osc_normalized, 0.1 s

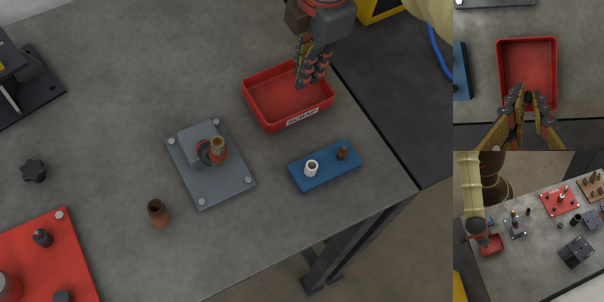R 803 25 66, 0 1 -100, 95 31 0, 11. Camera 366 206 714, 43 -5 -90, -14 -99 -1

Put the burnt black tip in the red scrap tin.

[0.003, -0.004, -0.058, -0.010, -0.003, 0.000, 0.89]
